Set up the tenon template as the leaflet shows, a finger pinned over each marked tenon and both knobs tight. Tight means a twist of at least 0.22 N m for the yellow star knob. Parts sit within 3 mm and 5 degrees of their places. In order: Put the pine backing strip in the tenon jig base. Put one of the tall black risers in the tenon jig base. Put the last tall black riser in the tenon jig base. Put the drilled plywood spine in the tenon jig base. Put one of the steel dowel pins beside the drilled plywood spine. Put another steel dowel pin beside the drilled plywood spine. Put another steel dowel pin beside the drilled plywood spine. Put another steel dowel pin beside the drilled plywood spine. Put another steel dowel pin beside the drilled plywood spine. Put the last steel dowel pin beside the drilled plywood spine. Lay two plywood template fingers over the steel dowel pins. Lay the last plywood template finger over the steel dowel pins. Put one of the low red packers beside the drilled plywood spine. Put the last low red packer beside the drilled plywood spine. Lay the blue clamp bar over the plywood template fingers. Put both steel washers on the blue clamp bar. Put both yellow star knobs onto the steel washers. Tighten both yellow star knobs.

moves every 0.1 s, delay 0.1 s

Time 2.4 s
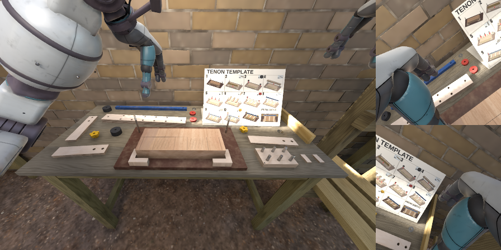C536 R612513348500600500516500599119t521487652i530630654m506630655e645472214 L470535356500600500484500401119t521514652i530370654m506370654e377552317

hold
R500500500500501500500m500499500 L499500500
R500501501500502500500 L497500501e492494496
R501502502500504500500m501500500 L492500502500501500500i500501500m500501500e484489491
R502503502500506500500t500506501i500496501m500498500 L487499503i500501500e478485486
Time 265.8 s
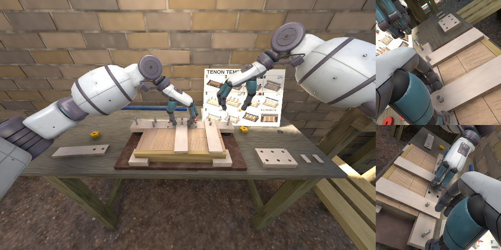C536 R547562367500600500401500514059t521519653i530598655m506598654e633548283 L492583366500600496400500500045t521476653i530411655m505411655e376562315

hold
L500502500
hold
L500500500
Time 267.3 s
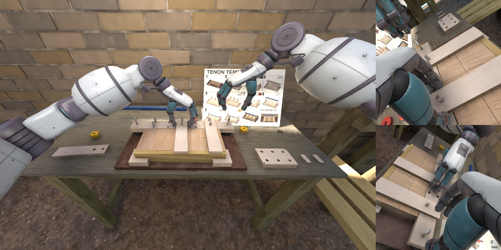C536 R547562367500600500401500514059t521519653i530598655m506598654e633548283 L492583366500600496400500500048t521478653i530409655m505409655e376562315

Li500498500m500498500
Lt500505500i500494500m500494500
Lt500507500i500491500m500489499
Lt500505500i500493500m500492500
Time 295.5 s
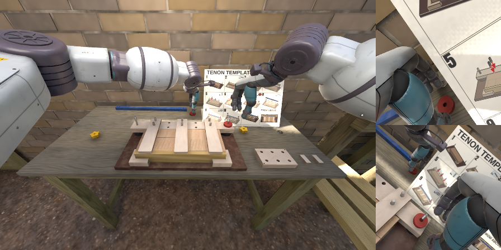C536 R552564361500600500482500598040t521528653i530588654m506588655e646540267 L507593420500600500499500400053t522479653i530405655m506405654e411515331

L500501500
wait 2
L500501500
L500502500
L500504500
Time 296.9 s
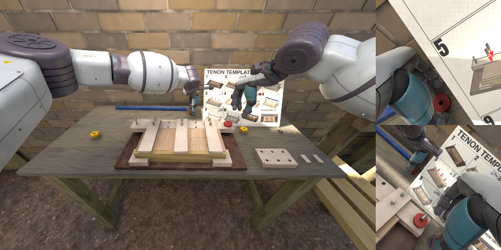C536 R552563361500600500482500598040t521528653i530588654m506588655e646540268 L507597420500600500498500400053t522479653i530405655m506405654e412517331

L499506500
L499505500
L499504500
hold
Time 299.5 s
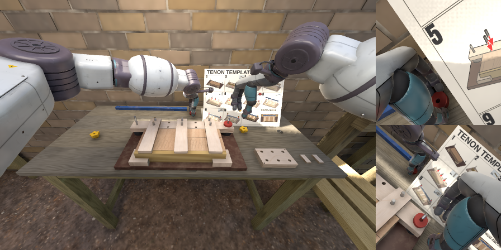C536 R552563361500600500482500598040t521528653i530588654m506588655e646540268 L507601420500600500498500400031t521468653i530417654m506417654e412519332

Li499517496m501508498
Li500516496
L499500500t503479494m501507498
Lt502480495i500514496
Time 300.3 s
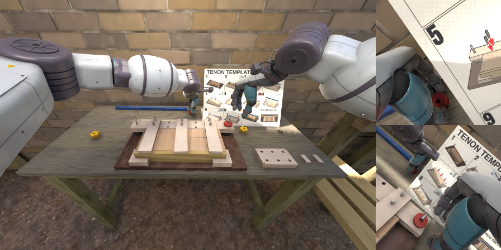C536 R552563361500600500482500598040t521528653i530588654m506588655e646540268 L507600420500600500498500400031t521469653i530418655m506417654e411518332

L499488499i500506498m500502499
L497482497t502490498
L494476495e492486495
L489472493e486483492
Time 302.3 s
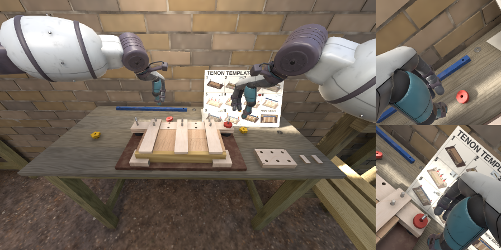C536 R552563361500600500481500598040t521528653i530588654m506588655e647540269 L470569398501600501488501401023t522464653i530420655m506420655e371508309

L502501503
hold
Lt500501500i500497501m500500499
Lt499511502i498486503m500509493
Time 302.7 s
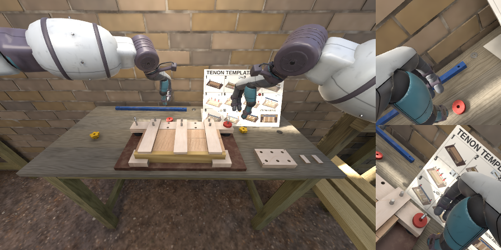C536 R552564361500600500482500598040t521528653i530588654m506588655e646540268 L470570398500600500488500401026t522465653i530419654m506419655e370508309

Lt499528503i495473503m501523472
Lt500537501i494461499m502525453
Lt501536497i494466495m502514456
Lt501524495i496480495m501505470
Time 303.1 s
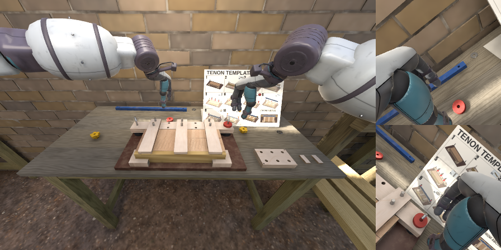C536 R552564361500600500482500598040t521528653i530588654m506588655e646540267 L470570398500600500488500401062t521496656i525383657m508445616e370508308

hold
Lm500501493
Lm500499496
Lm500499497
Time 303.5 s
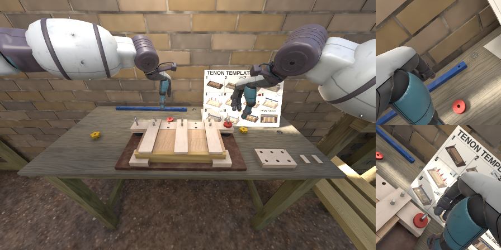C536 R552564361500600500482500598040t521528653i530588654m506588655e646540267 L470570398500600500488500401084t522514652i522373653m508447595e370508308

hold
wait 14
Lt500496502i500502501
L500502501t500497501i499500500
L500503502t500492502i500502501
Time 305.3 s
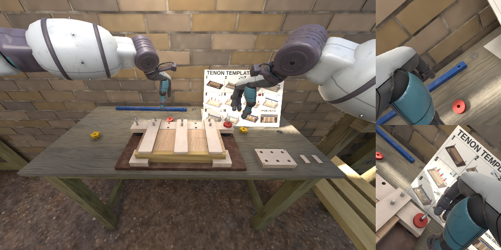C536 R552564361500600500482500598040t521528653i530588654m506588655e646540268 L470570398500600500488500401082t521512652i522374654m508446593e370508308

L500506504t500492501i500504501
L500509506t500492501i500506501e503501502
L500514509t500492500i500508500e505502504
L501517510t500491500i500509500
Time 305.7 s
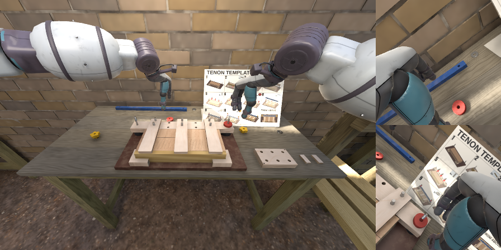C536 R552563361500600500482500598040t521528653i530588654m506588655e646540268 L470573400500600500488500401068t522502654i522381655m508446593e371508309

L501519510t500490500i500509500
L500521509t500490500i500510500
L499523507t500491497i500510498
L500523505t500491491i500511492e502508504
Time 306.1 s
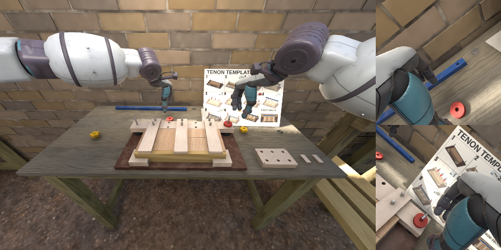C536 R552563361500600500482500598040t521528653i530588654m506588655e646540268 L471581404500600500488500401049t522489653i522394654m508446593e373512312

L501523503t501491487i501510487e503507504
L502521501t502491484i502509484e502506503
L501519499i502503492
L502514500t501496493i500501498
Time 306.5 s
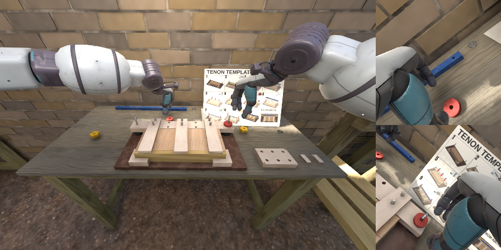C536 R552563361500600500482500598040t521528653i530588654m506588655e646540267 L471590405500600500488500401031t524478636i524406638m508446593e374514313

L501513499t500499497i500501497
L501510500i501502496
L501506500
L501505500
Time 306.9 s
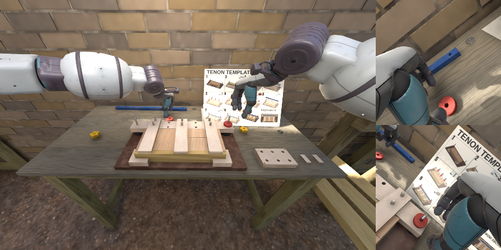C536 R552563361500600500482500598040t521528653i530588654m506588655e646540267 L472594405500600500488500401029t524476633i525407635m508446593e374517314

hold
hold
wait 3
L500501500
L500503500
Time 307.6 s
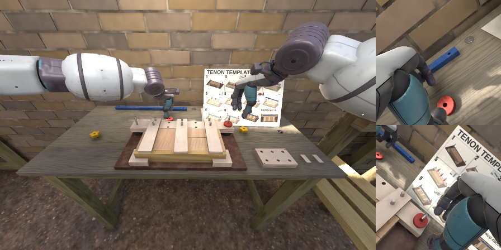C536 R552563361500600500482500598040t521528653i530588654m506588655e646540268 L472595405500600500488500401029t524476633i525407635m508446593e374517314

L500505500
L500506500
L500506500
L500506500
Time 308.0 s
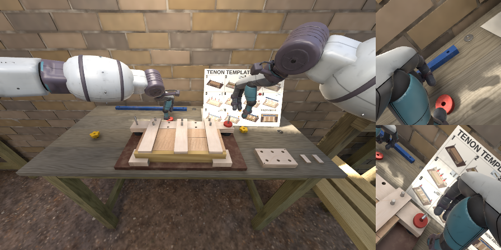C536 R552563361500600500482500598040t521528653i530588654m506588655e646540267 L472597405500600500488500401029t524476633i525407635m508446593e374518314

L500506500
L499506500
L499506500
L499506499e500499500
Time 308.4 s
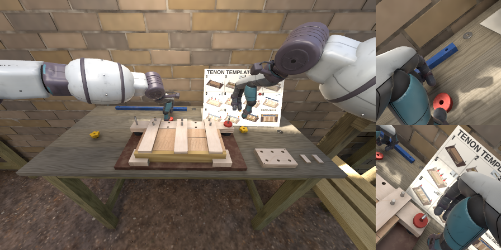C536 R552563361500600500482500598040t521528653i530588654m506588655e646540268 L471600405500600500488500401029t524476633i525407635m508446593e374520315

L500506499
L500505500
L499508500
L499506501
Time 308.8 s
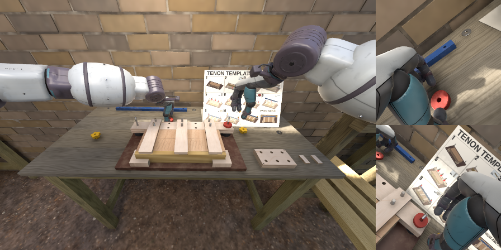C536 R552564361500600500482500598040t521528653i530588654m506588655e646540268 L471604405500600500488500401029t524476633i525407635m508446593e375521315

L499506500
L500505499
L500505499
L500504499
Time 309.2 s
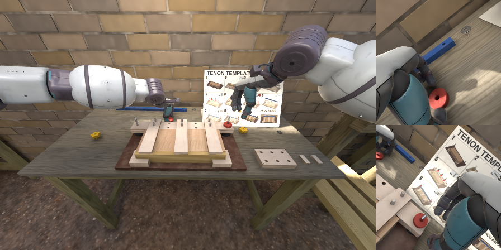C536 R552564361500600500482500598040t521528653i530588654m506588655e646540268 L471606405500600500488500401029t524476633i525407635m508446593e375522315

hold
L500501500
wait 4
L500501500
hold
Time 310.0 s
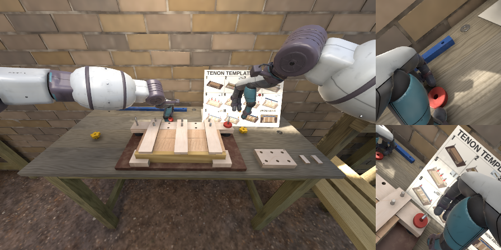C536 R552564361500600500482500598040t521528653i530588654m506588655e646540268 L471607405500600500488500401029t524476633i525407635m508446593e375523315

L500502500
hold
L500502500
hold
Li499500501
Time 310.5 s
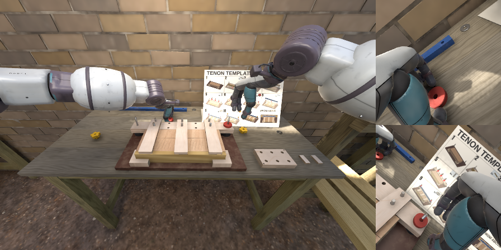C536 R552564361500600500482500598040t521528653i530588654m506588655e646540268 L471607405500600501488501401029t524476633i524408635m508446593e375523316

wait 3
Lt500498500i500502501
Lt500495500i500505501
hold
Lt500496500i500505500
Lt500497500i501505500
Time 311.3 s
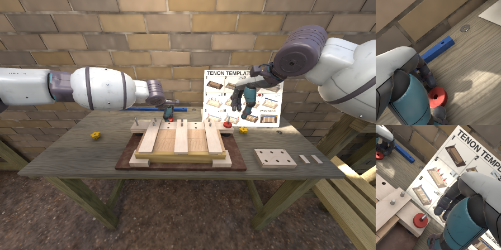C536 R552564361500600500482500598040t521528653i530588654m506588655e646540268 L471607405500600501488501401023t524472634i525412635m508446593e375523316

Lt500497500i501505500
L500501499t500502500i500501500
Lt500500499i500502499m500500498
L500502500t500498499m500501496
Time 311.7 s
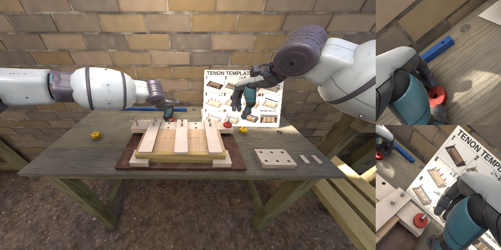C536 R552564361500600500482500598040t521528653i530588654m506588655e646540268 L471607405500600501488501401021t524472634i525414635m508446593e375523316

Lt501497499
Lt501497499i501503500m500500496
Lm501500496
Lm501500496
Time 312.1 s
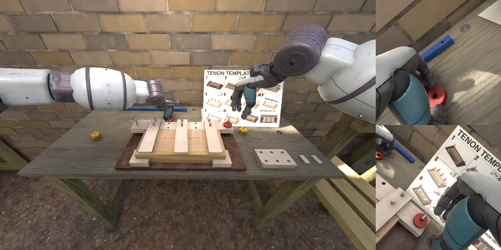C536 R552564361500600500482500598040t521528653i530588654m506588655e646540268 L471607405500600500488500401019t525470633i526415635m508446588e375523316

L500501500i500504499m500500496
hold
Lm500500497
L500500500
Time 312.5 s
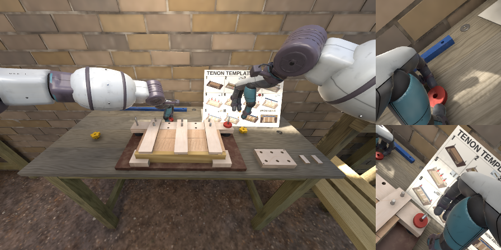C536 R552564361500600500482500598040t521528653i530588654m506588655e646540268 L471607405500600501488500401019t525470633i525415635m509446584e375523316

L500498500t499498499m500499498
L500497500
L500495500
L500495500
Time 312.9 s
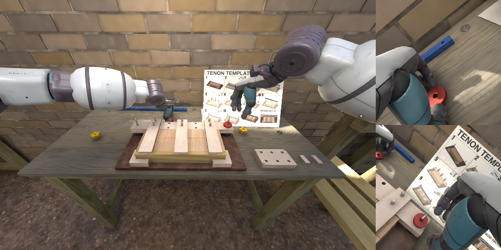C536 R552564361500600500482500598040t521528653i530588654m506588655e646540267 L471606405500600500488500401019t525470633i525415635m509445581e374523315

L500494500
L499494500
L499495500
L500497500
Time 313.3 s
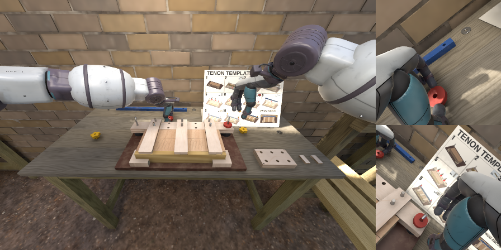C536 R552564361500600500482500598040t521528653i530588654m506588655e646540267 L471604405500600500488500401019t524470633i525415635m509445581e374522315

L500498499
hold
hold
hold
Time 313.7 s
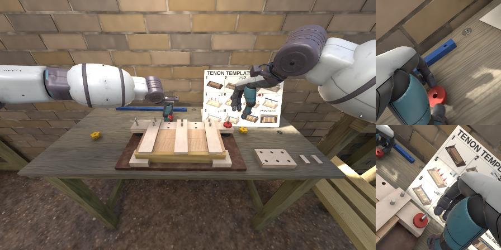C536 R552564361500600500482500598040t521528653i530588654m506588655e646540267 L471603404500600500488500401019t524470633i525415635m509445581e374522315

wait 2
L500498500
L500496500
L498491498
L496487497
L494481496
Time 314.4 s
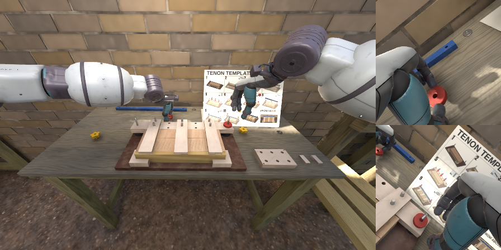C536 R552564361500600500482500598040t521528653i530588654m506588655e646540267 L470600404500600500488500401019t524470633i525415635m509445581e373521314

L492477495
L490475493e489489489
L488475490e487488487
L487474488e486490486
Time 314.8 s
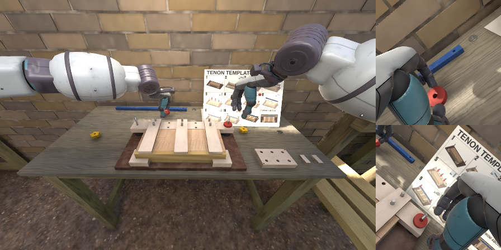C536 R552564361500600500482500598040t521528653i530588654m506588655e646540267 L466590400500600501488501401019t524470633i525415635m509445581e368516309

L486474488e485491485
L485479486499500500500e485494485
L485479487
L484480486
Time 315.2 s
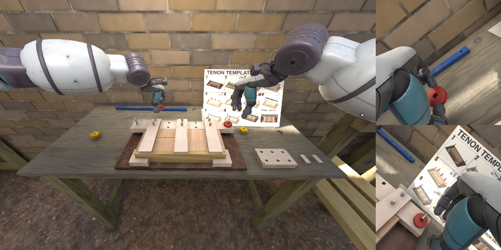C536 R552564361500600500482500598040t521528653i530588654m506588655e646540267 L460580395500600501488501401019t524470633i525415635m509445581e362514303

L483482484
L482485482
L480487482
L480490480e482500479
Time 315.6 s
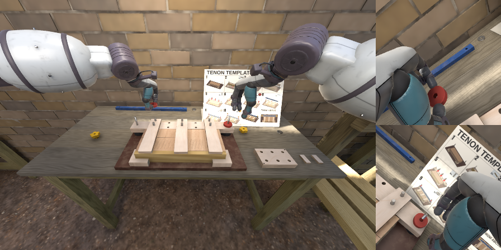C536 R552564361500600500482500598040t521528653i530588654m506588655e646540268 L452573388500600501488501401019t524470633i525415635m509445581e354514295

L481494478e481507479
L481495477e481515480
L481497478
L481498479
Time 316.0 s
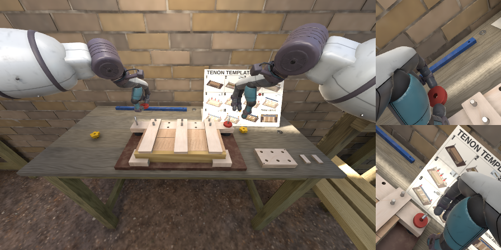C536 R552564361500600500482500598040t521528653i530588654m506588655e646540267 L444571379500600501488501401019t524470633i525415635m509445581e346518286

L483501479
L486505482
L489509487
L493511493
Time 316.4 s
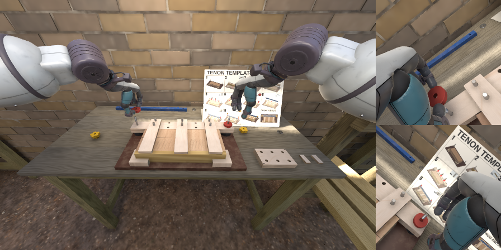C536 R552564361500600500482500598040t521528653i530588654m506588655e646540268 L438573372500600501488501401019t524470633i525415635m509445581e340522279

L497511497
L500508499
L500505500
L500502500
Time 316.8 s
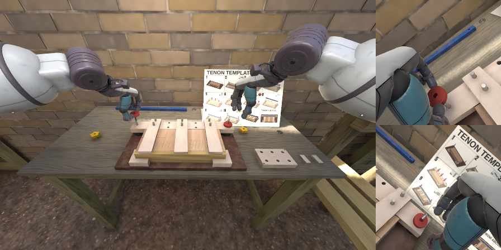C536 R552564361500600500482500598040t521528653i530588654m506588655e646540267 L438576371500600500488500401019t524470633i525415635m509445581e339524278

hold
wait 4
L499501500
L499502500
L499503500
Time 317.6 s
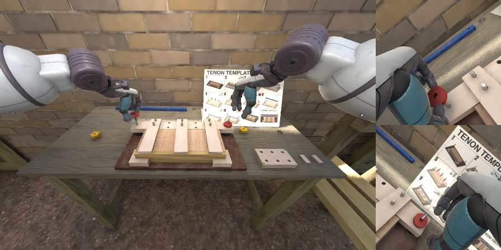C536 R552564361500600500482500598040t521528653i530588654m506588655e646540268 L437577371500600500488500401019t524470633i525415635m509445581e339524277

hold
L499502500
hold
L500502500
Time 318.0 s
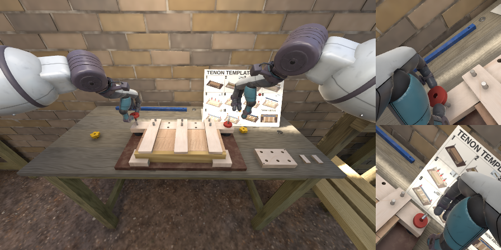C536 R552564361500600500482500598040t521528653i530588654m506588655e646540268 L437578371500600500488500401019t524470633i525415635m509445581e339524277

L501502500
L501502500
L500503500
L500505500
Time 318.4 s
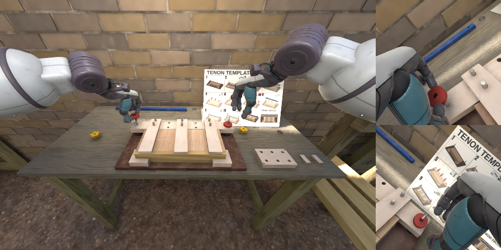C536 R552564361500600500482500598040t521528653i530588654m506588655e646540268 L437579371500600500488500401019t524470633i525415635m509445581e339525277

L500506500
L500506500
L500507500
L500507501
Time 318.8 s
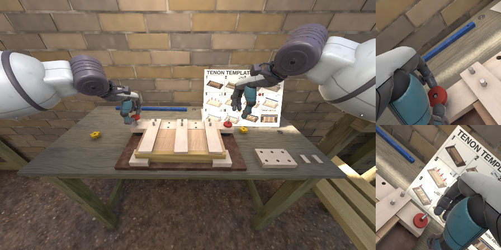C536 R552564361500600500482500598040t521528653i530588654m506588655e646540268 L437581371500600500488500401019t524470633i525415635m509445581e339525278

L499506501e501498500
L499506501
L500498500
hold
